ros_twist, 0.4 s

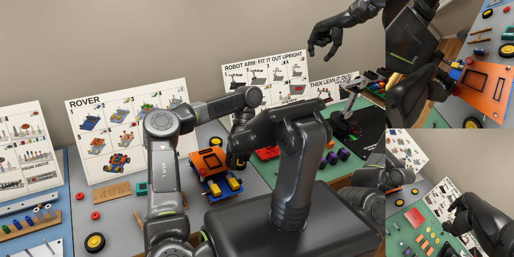R 460 -351 409, 0 0 -100, 91 42 0, 17, tips 15 24 124, 15 69 126, 7 44 74, -10 40 66, -21 40 59. L 379 -56 107, 0 0 -100, 85 -53 0, 0, tips 7 -45 121, 24 -53 125, 7 -56 126, -10 -42 58, -22 -41 53. Base. Camera -156 249 758, 73 -23 -64, -30 -95 0

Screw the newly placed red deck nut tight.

right_twist: {linear: {x: 0.002, y: 0.001, z: 0.000}, angular: {x: 0.00, y: 0.00, z: 0.00}}
right_gripper: {position: 0.018}
right_thumb: {thumb_x: 0.000, thumb_y: 0.000, thumb_z: 0.000}
right_index: {index_x: 0.000, index_y: 0.000, index_z: 0.000}
right_middle: {middle_x: 0.000, middle_y: 0.000, middle_z: 0.000}
right_ring: {ring_x: 0.000, ring_y: 0.000, ring_z: 0.000}
right_little: {little_x: 0.000, little_y: 0.000, little_z: 0.000}
left_twist: {linear: {x: 0.001, y: 0.001, z: 0.026}, angular: {x: 0.00, y: 0.00, z: 0.00}}
left_gripper: {position: 0.002}
left_thumb: {thumb_x: 0.001, thumb_y: 0.010, thumb_z: 0.002}
left_index: {index_x: 0.000, index_y: -0.006, index_z: 0.000}
left_middle: {middle_x: 0.000, middle_y: -0.006, middle_z: 0.002}
left_ring: {ring_x: 0.000, ring_y: 0.000, ring_z: 0.011}
left_little: {little_x: 0.000, little_y: 0.001, little_z: 0.007}
cmd_vel: {linear: {x: 0.000, y: 0.000}, angular: {z: 0.002}}
